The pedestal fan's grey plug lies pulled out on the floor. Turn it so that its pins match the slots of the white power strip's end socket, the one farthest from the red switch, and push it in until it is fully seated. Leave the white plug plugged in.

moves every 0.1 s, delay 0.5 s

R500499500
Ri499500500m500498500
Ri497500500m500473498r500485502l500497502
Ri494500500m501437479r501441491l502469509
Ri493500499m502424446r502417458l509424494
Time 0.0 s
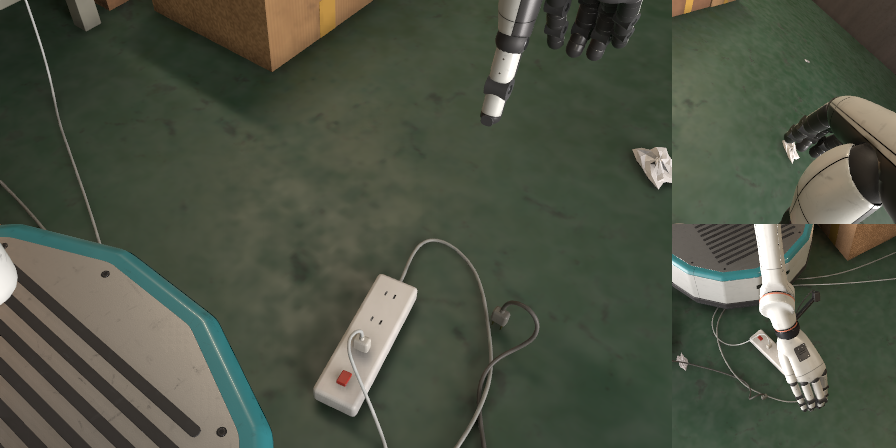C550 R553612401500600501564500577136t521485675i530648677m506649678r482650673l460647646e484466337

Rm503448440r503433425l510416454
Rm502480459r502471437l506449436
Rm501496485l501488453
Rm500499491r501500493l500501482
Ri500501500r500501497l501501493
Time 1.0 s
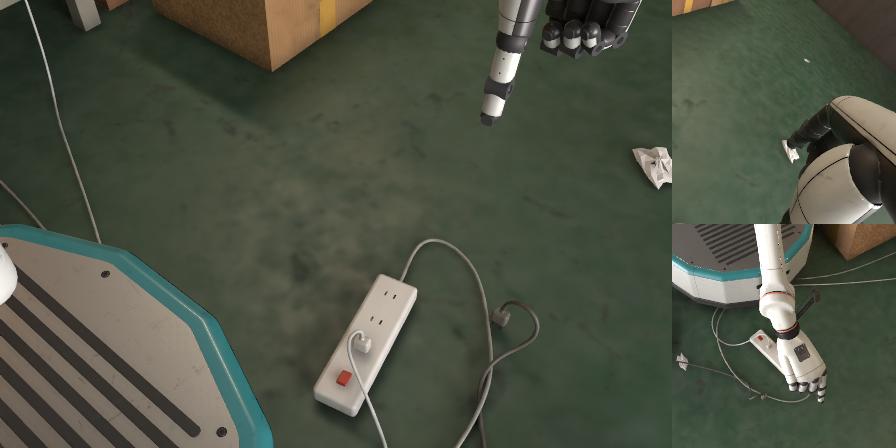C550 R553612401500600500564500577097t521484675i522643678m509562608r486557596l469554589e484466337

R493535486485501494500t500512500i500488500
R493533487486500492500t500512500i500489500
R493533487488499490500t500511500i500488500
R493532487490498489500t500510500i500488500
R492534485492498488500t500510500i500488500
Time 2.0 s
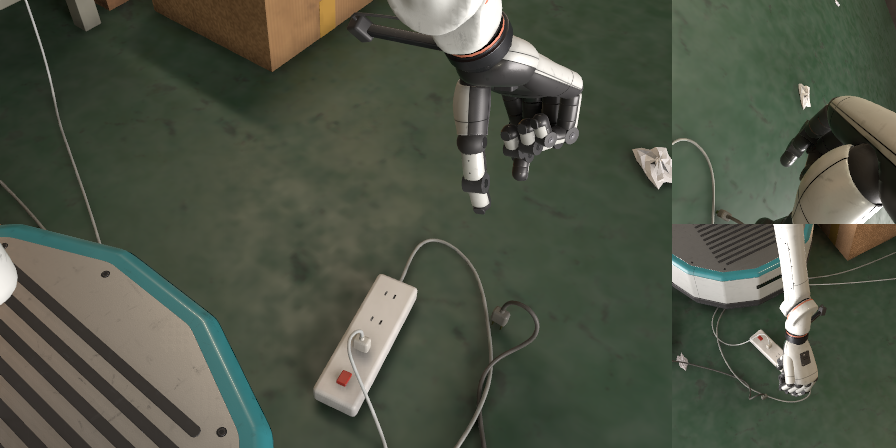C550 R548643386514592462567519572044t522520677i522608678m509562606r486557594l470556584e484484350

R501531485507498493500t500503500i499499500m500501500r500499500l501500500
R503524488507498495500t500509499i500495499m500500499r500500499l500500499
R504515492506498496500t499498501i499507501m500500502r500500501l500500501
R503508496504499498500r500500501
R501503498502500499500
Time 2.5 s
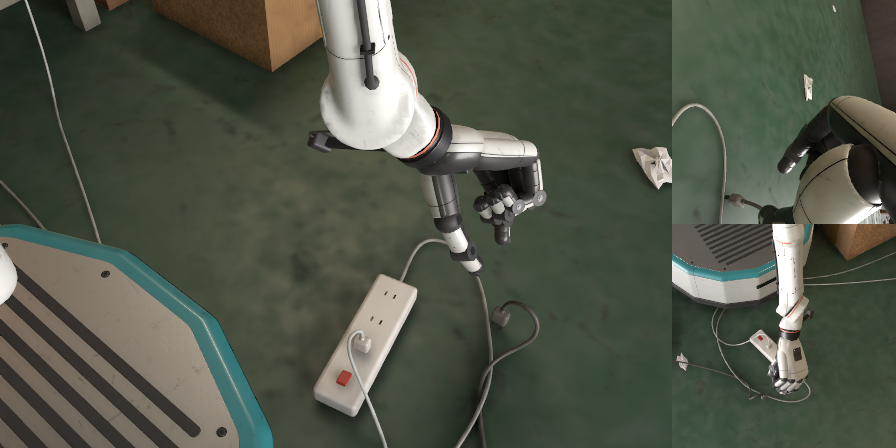C550 R546663377534586462565508576026t522532677i522596678m509561605r486557594l470556584e484501354

Rt500499500
hold
hold
hold
hold
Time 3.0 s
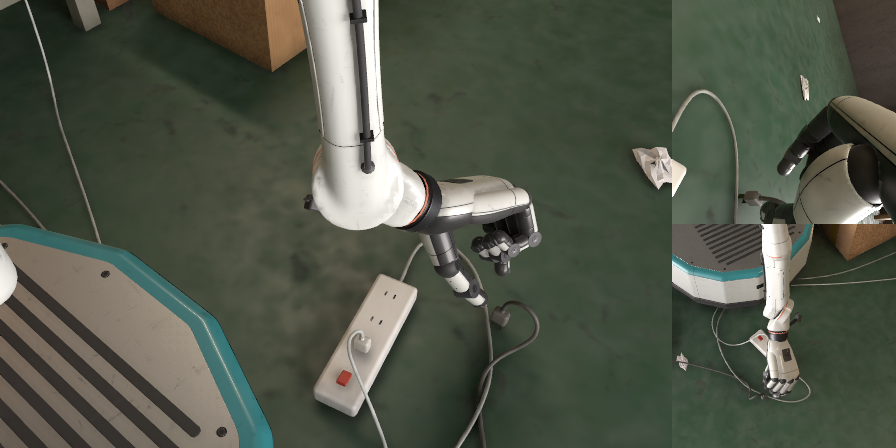C550 R548672373541587471563496577021t521536677i522596678m509562606r486557594l469555584e488514350

hold
R500498500
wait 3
R502506497t500505500i499496500
R504513495500500501500
R506519494t500505500i500496500
R507520494500501501500t500504500i500495500
R506518494t500507498i501492498m500500499r500500499l501500499
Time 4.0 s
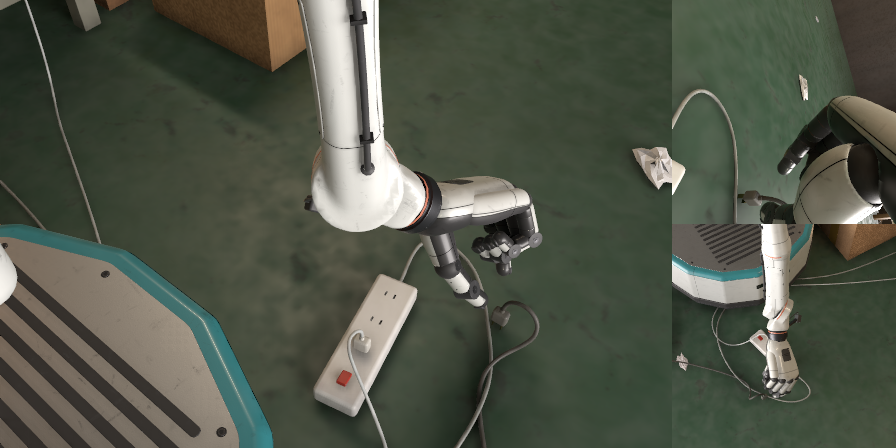C550 R548672373541586471563496577022t521536677i522596678m509562606r486557594l470555584e488515349

R506514495t500501500i500499500m500501500r500501500l501500500
R504510497t500505499i500495499m500500499r500500499
R503506498t501514496i502486496m500500496r500501496l500501497
Rt500501500i500499500m500500501r500500501l500500501
Rt500494502i499507502m500500502r500500502
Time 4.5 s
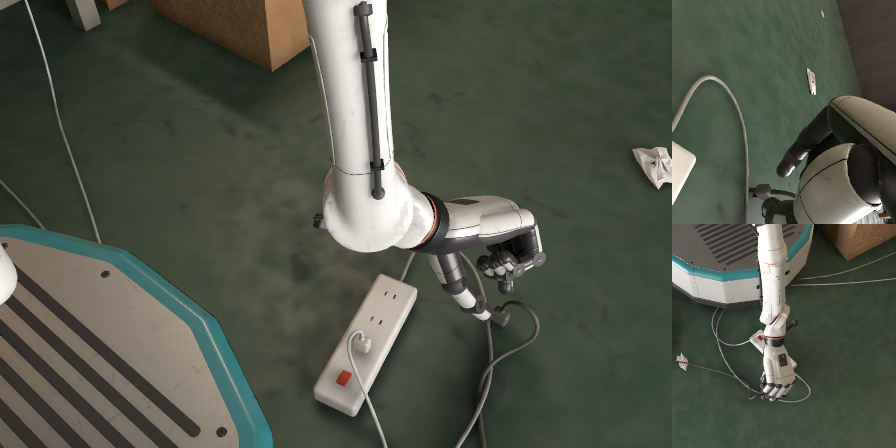C550 R551680370539587470564497577013t522542677i522592678m509561606r486557594l470555584e489522347

Rt499492502i498508502l500500502
Ri499504501
Rt500503500i500498500l501500500
R500498500t500506500i500495500
R500497500
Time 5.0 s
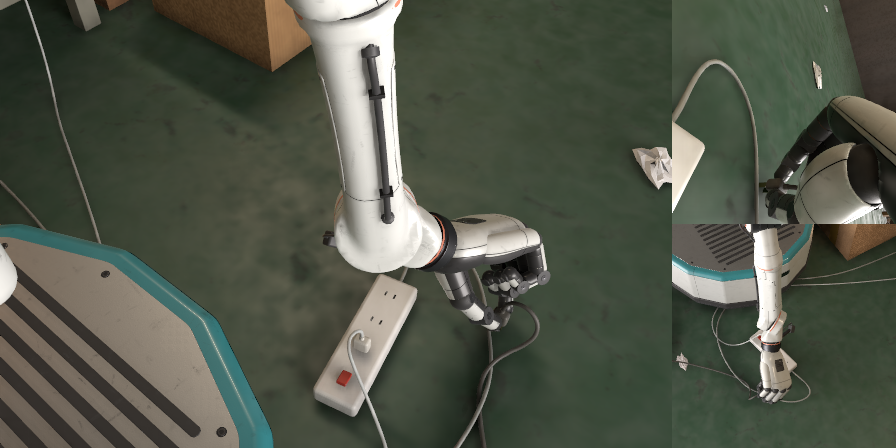C550 R553685369539587470564497577000t522550675i523582676m509562603r486557591l470556583e489528344

Rt500504500i501495500
Rt500504500i501495500
Rt500500499i500499500
Rt500504498i500495498m500500498r500500498l500500499
Rt501509497i501491496m500499495r500500496l500500496
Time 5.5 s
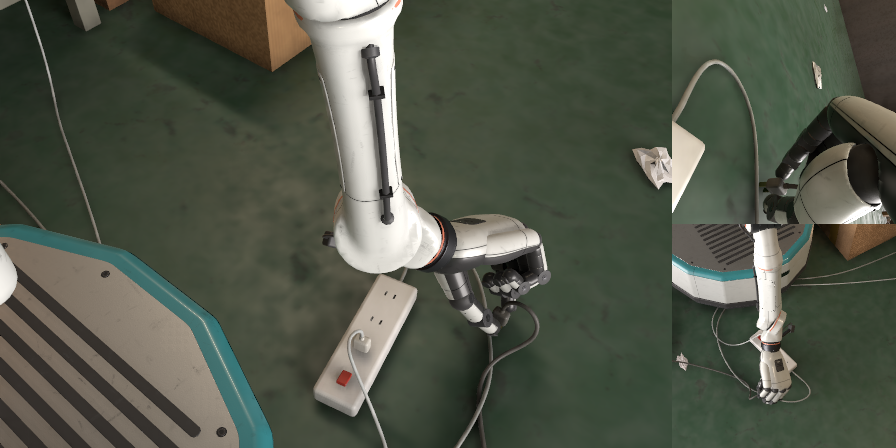C550 R553685369539587470564497577006t521547676i522587678m509562605r486557594l470556585e489527344

Rt501512497i502489496r500500496l501500496
Rm500500495r500500496l501501496
Rm500500495r500500496l501501496
R500498500r500501496
R499493500m500500496r500501496l500501497
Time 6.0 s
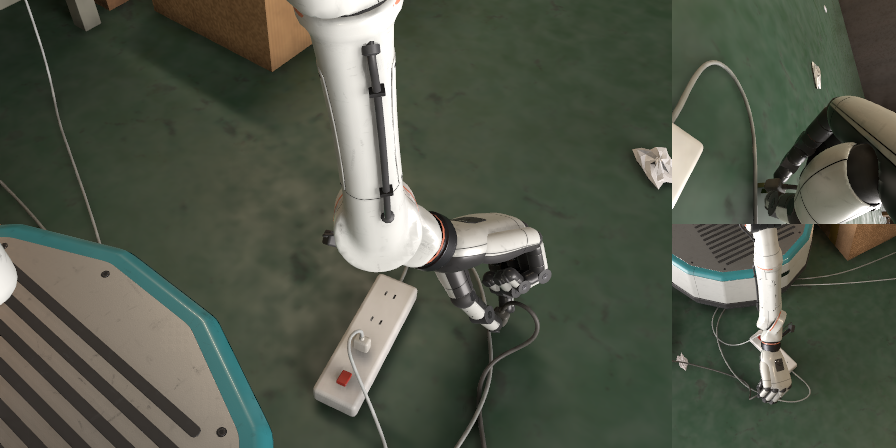C550 R553685369539587470564497577001t521550676i522582678m509562605r486557594l470556585e489527345

R497486501500499500500m500500496r500501496l500501497
R491480502500498499500
R482477503500497499500m500500496r499501496l500501497
R471478505500495498500
R462480508500494498500m500501497r500502498l500501498
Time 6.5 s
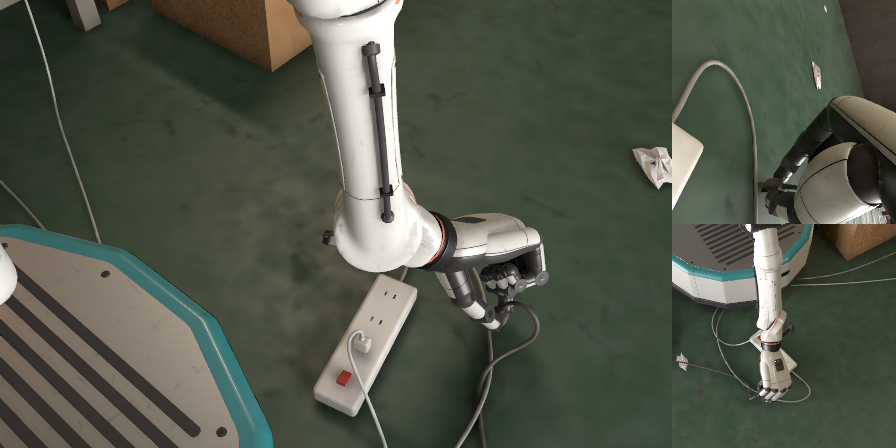C550 R553685369539587470564497577000t522551676i523581677m509561597r486557587l470557578e489527345

R456487508500493498500
R456492508500493498500m500502498r500502499
R456499507500494499500
R460504508500495499500
R468510506499496499500
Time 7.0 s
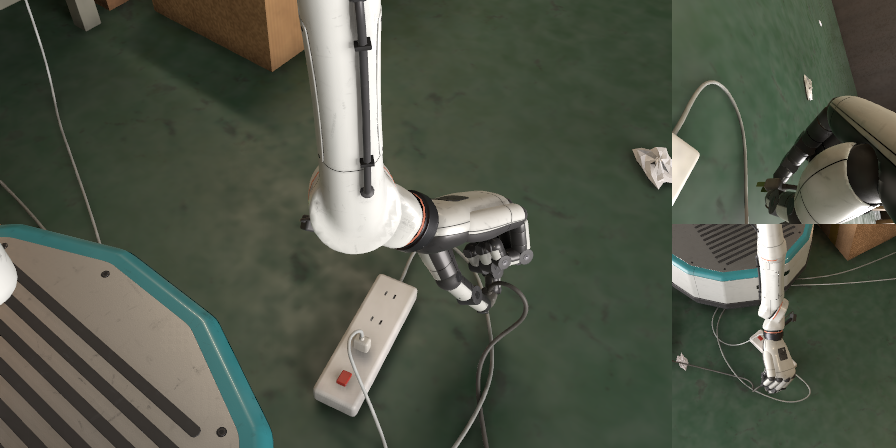C550 R545674370543586473560495580000t522551676i523581677m509562591r486559581l469559573e489516348

R478513504500497499500
R488511502
R494508500
hold
hold
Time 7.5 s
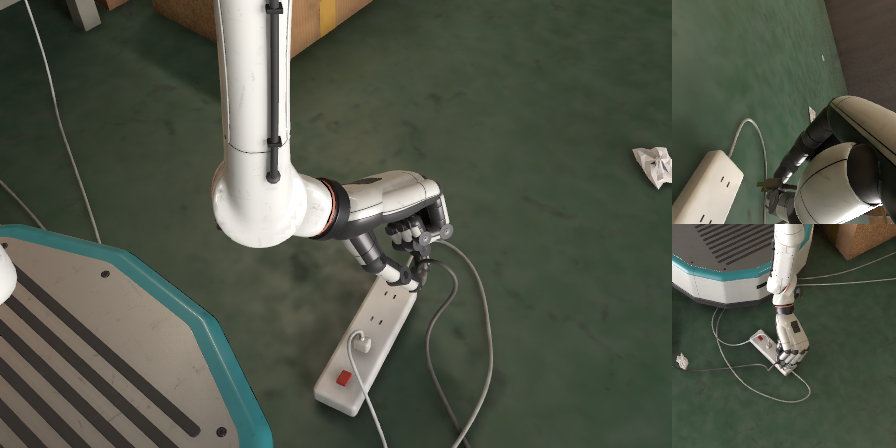C550 R521672376549585479549493587000t522551676i523581677m510564589r486561580l469559572e478515360

hold
hold
hold
hold
hold
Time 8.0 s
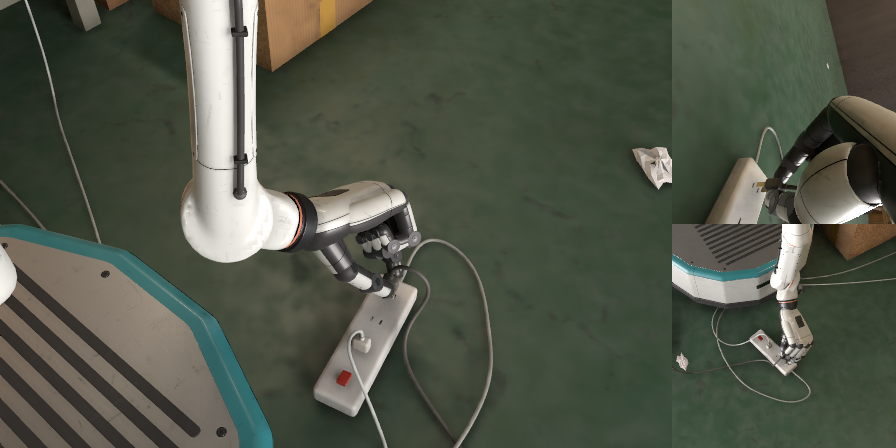C550 R516676376550584480548493588000t521551676i523581677m510564589r486561580l469559572e476519362

hold
hold
hold
hold
hold
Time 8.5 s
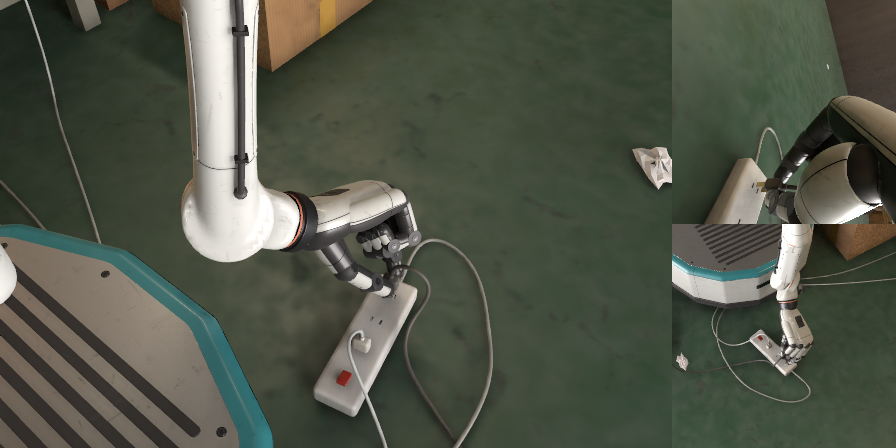C550 R516676376550584480547493588000t521551676i523581677m510564589r486561580l469559572e476519361

R500501500
R501503500
R500503499
hold
R500500499
R500500500
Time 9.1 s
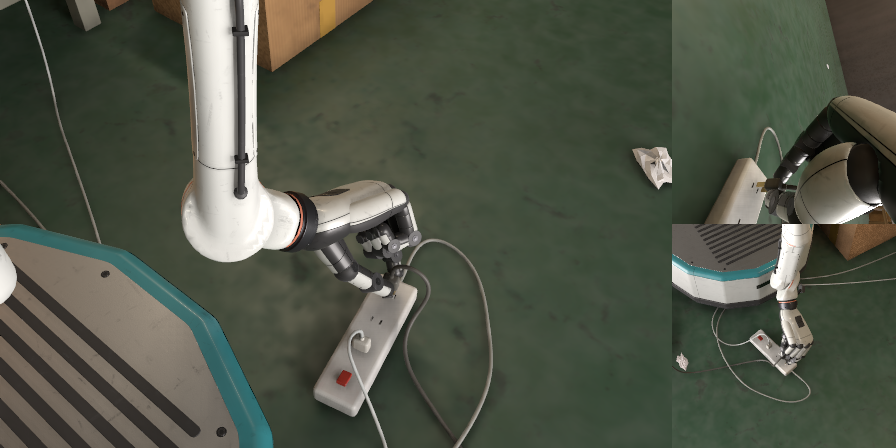C550 R516676376550584480547493588000t521551676i523581677m510564589r486561580l469559572e476519361

hold
hold
hold
R500500500
R500501500
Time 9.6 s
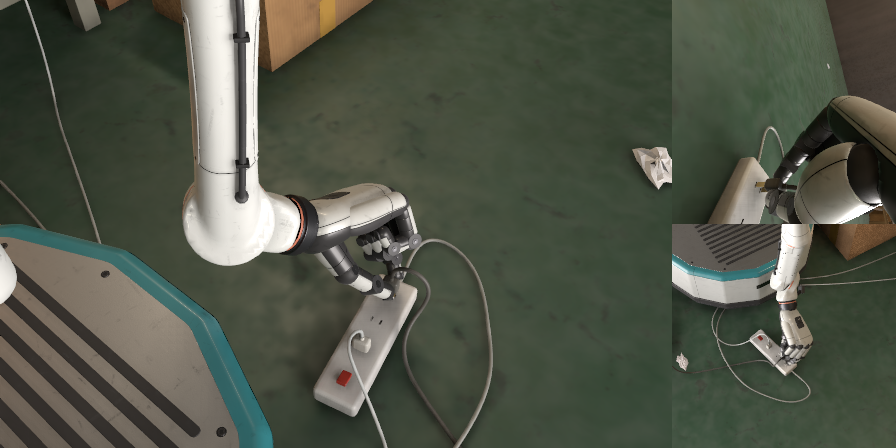C550 R516677376550584480547492588000t521551676i523581677m510564589r486561580l469559572e476520361

R500501500
R500500500
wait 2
R500501500t503520493i503482493m500499502r499500501l501500501
R500502500t504531487i505471487
R500503499t505534486i506468486m500500501r499500500
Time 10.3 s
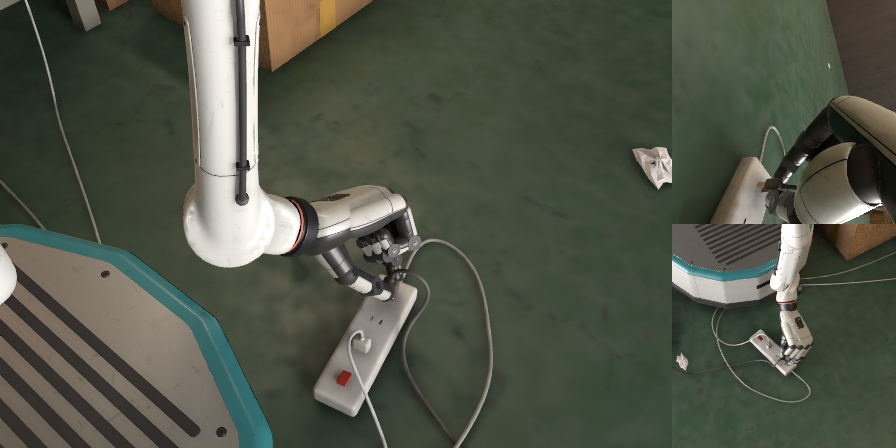C550 R516678376550584480548493588000t521551676i523581677m510564589r486561580l469559572e476521361

R500504498i504468485m500501499r500501499l500500499
R499505497i503467485
R499506497r500501499
R500506497
R500507496
R499509496
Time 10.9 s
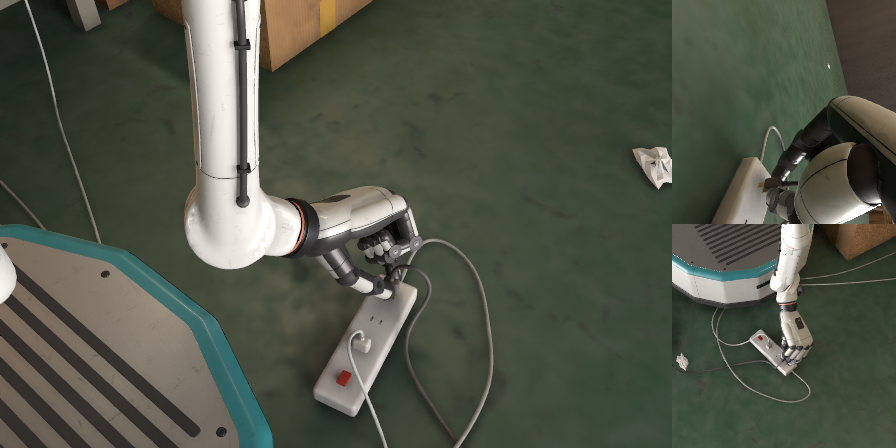C550 R517679376550584480547492588000t521553675i524581678m510564590r485560581l469559573e476522361

R499510495
hold
hold
R500507496
hold
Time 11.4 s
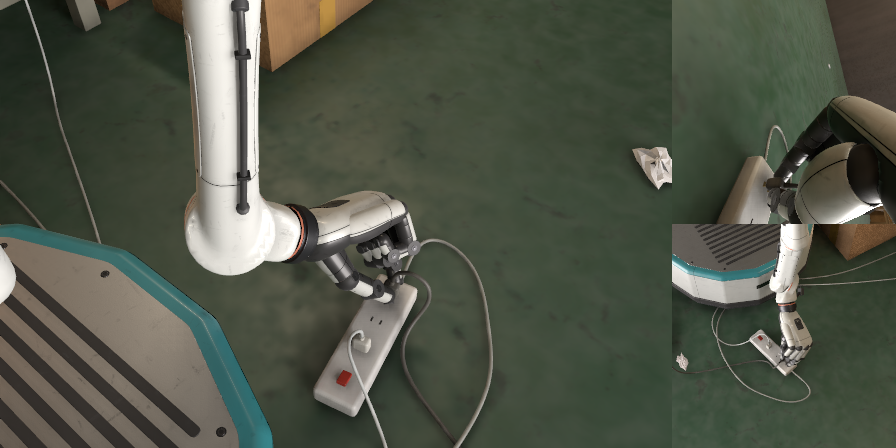C550 R516681376550584481547492588000t520553675i523581677m510564590r486561580l469559572e476523361

R499506496
R500504497
R500502498
R500499499
R500498500
R500498500t504532486r500500499
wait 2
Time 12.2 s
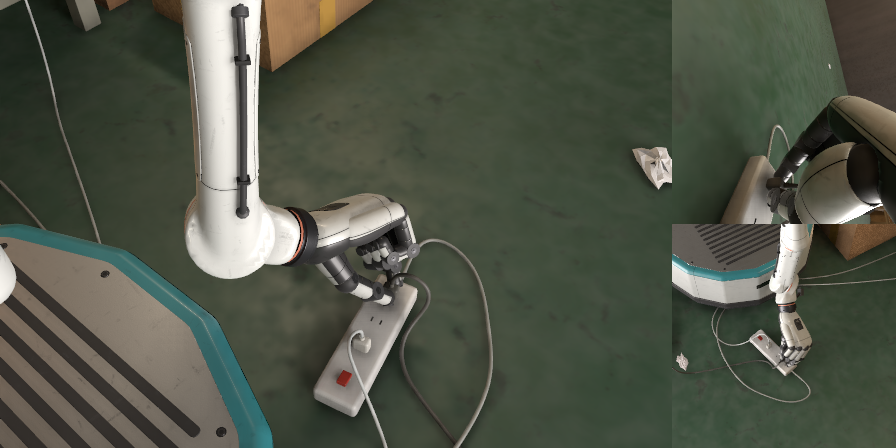C550 R516681376550584481547492588000t520553675i523581677m510564590r486561580l469559572e475525360

Rt504528489i506472488
R500499500t501512496i502488496
R499501500t498500500i496500500
Rt494500499i489503500
Rt499499500i497502500
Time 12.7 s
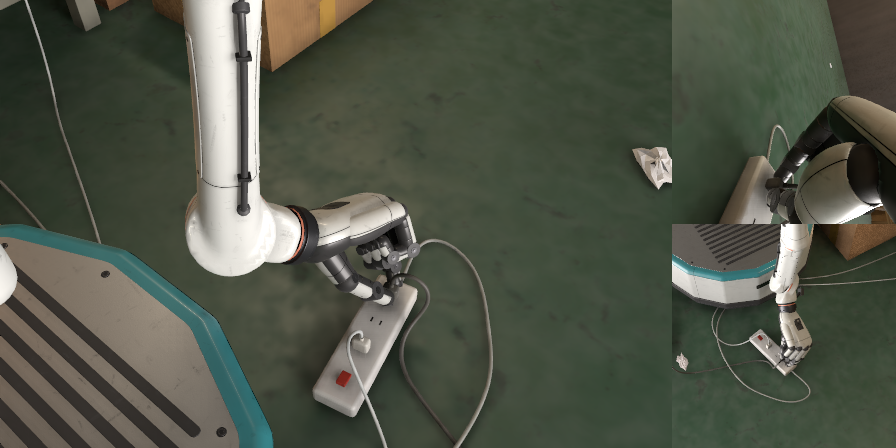C550 R516681376550585480547493588000t521553675i523581677m510564589r486561579l469559572e476524361

R500499500t500499500i498502500
R498495501t500495500i498504500m500500501r500500501l500500501
R496490502t501488500i497512499m500501505r500499502l500499502
R493483503t501489501i498510500m499498509r500497509l501497508
R489476504m499495508r500498505l501498505
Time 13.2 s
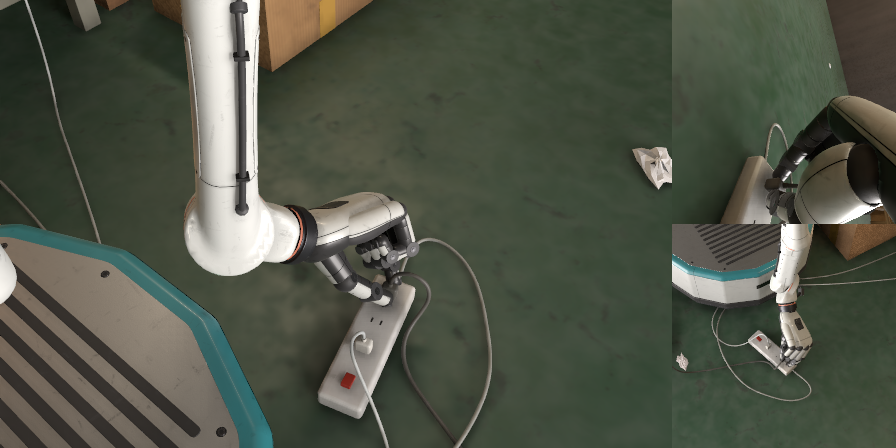C550 R516681376550584480547492588002t520551676i524583678m510564589r486561579l469559572e475524361

R488466505m499498508r500496506l502497505
R487461505499500500500m500500507r500497505l501498504
R488460505l501499504
R491463503r500500503
R494470502r500501502l501501502
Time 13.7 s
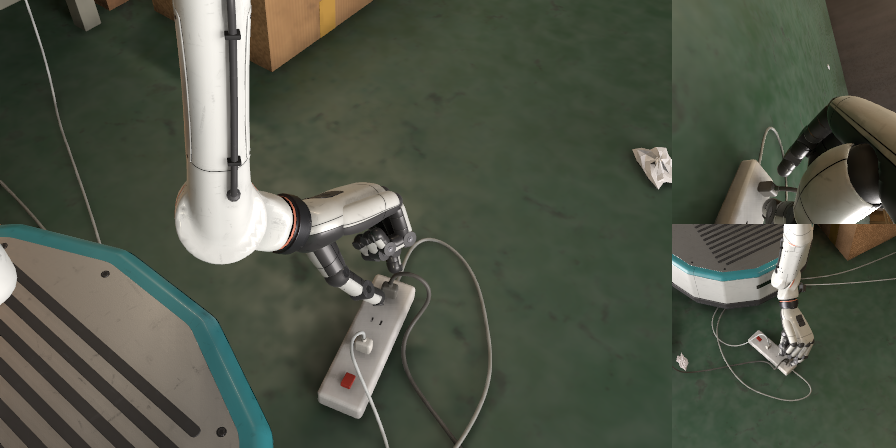C550 R514676377550585481547492588018t521539676i521595678m509563597r486559586l469557578e474520362

R496477502r500501502
R498487501r500501502
Rl500500501
hold
hold
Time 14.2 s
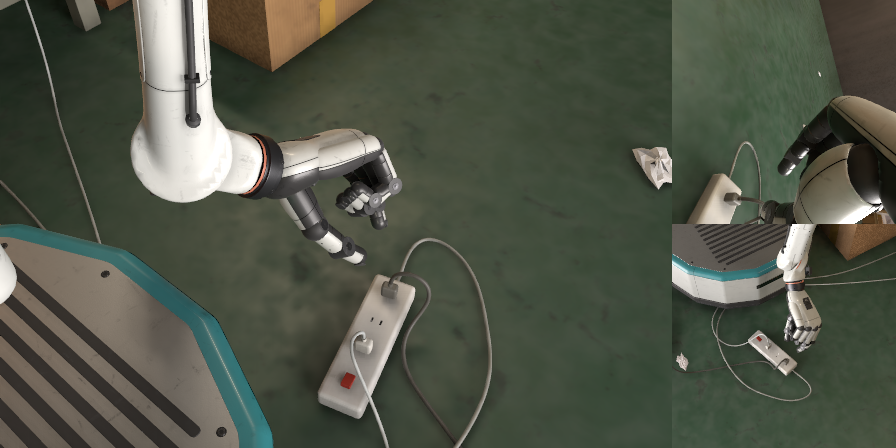C550 R508656380550584481547492588019t521538677i521596678m509561605r486556592l470555583e469501367

R499507500t500503500i500497500
R500515500t501504499i501496499
R502522499t501515496i502485496m500500498r500501497l500501497
R504527498t500501500i500499500m500501501r500501500l501500500
R507533496t501510498i501490498m500500499r500500498l501500499
R510536495t500494502i499505502m500500502r500500502l500500502
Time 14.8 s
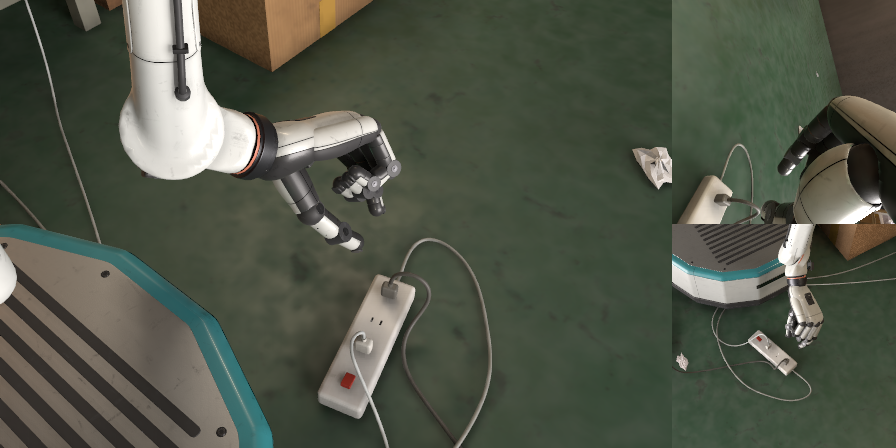C550 R507652380550584480547493588019t521538677i521596678m509561605r486557594l470555585e467494367

R512533495t500503499i500496499m499500500r499500500l500501500
R512527495t499494502i499505502m500500501r500500501l500500501
R511520496i499503501
R508515496m500500501
R506510497
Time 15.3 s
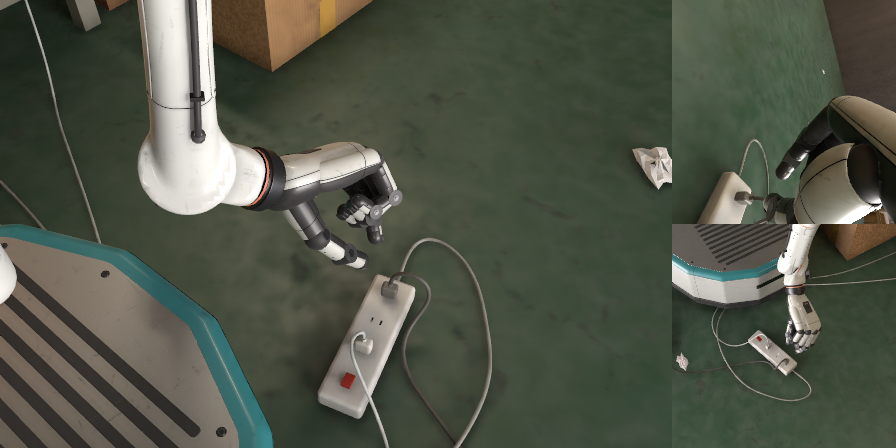C550 R509665379550584479548493588007t522547675i522587677m509562604r486557593l470555584e469508367

R503505498
R501501499
hold
hold
hold
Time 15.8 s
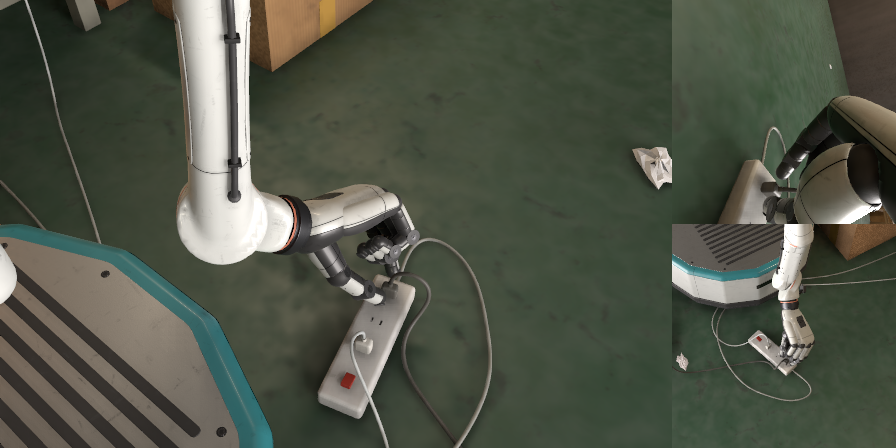C550 R515679377550584479547493588011t521543677i522590678m509562605r486557594l470556585e474522362

R500500501t500506500i500495500
R501500502
Rt500506500i500495500
Rt501505500i501495500
Rt501502499i500498499
Rt501505498i501495498m500500498r500500499l500500499
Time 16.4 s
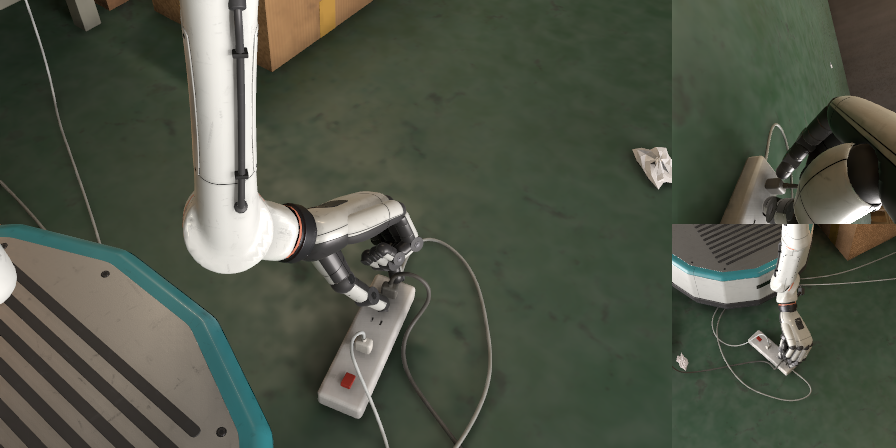C550 R516681376550584480547493588012t521543677i522590678m509562606r486557594l470556585e475523361

Rt501508497i501493497m500499495r500500496l501500496
Rt501505499i501497499
Rm500500495r500500496l501501496
Rm500500495r500500496l501501496
Rt500506498i500496499r500500496
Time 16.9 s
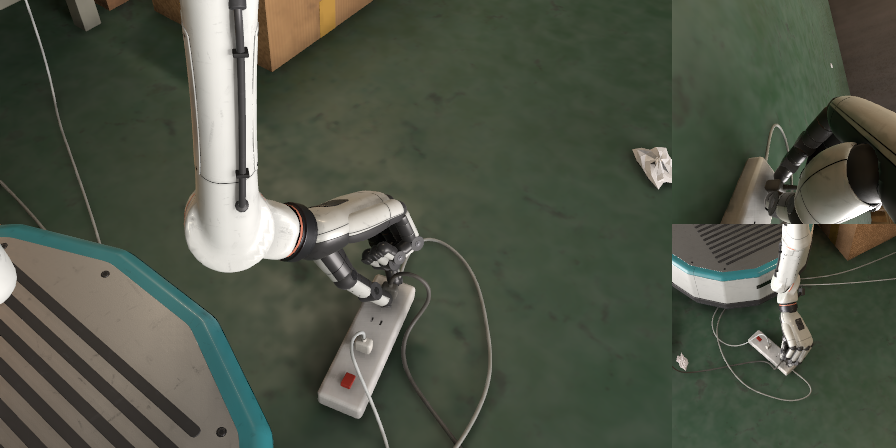C550 R516681377550584480547493588002t521549677i522583678m509562606r486557594l470556585e475524361

R500500499500502500500t501511496i501490497m500500496r500501496l500501497
R500501498500503500500t502515495i502486495m500500496r499501496l500501497
R499502498500504500500m500500496r499501496l500501497
R499503497500504500500m500501496l500501497
R499505496500503500500t503518494i503483494m500501497r500502498l500501498
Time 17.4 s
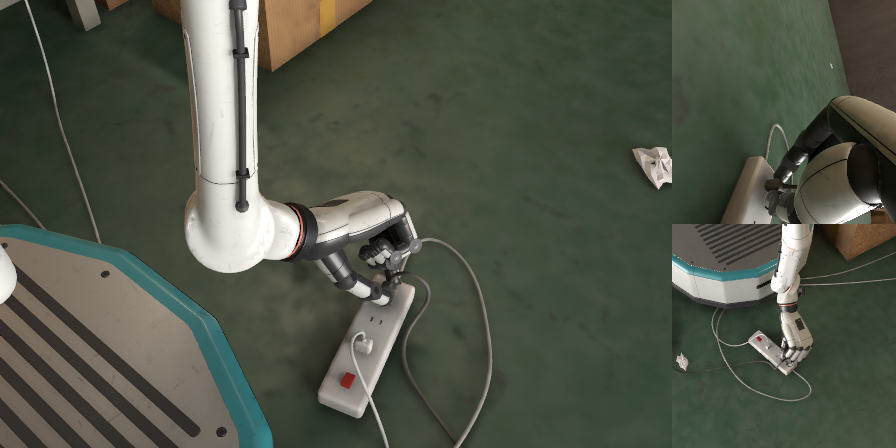C550 R516681377550584480547493588000t521550676i523582677m509561598r486557587l470557578e475524361

R499507496500502500500t503521493i503479492m500501497r500502498
R499507496t504524491i504475490m500501498l500501499
Rt505528489i505472488r499502498
Rt506531487i506469486m500501499
Rt506532487i506468485
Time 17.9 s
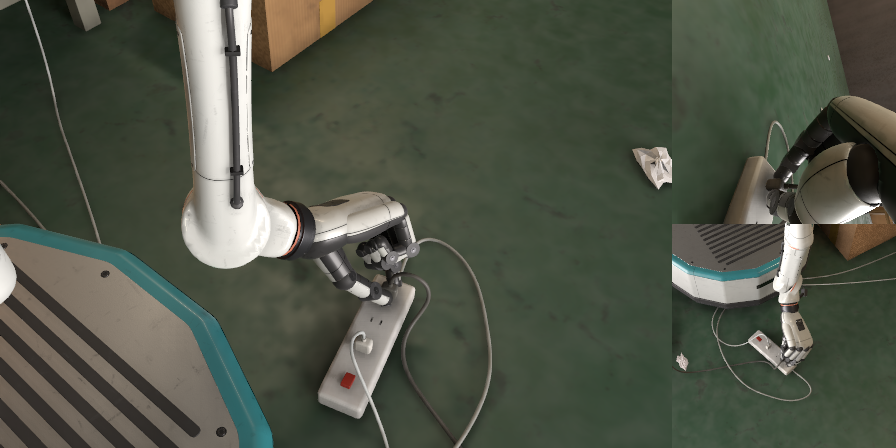C550 R516682376549584478552492585000t520552675i523581677m509562592r486558582l469558574e473524362

hold
R498506495500501499500
R497507495501501497500
R497507495502500497500
R497507495502500497500
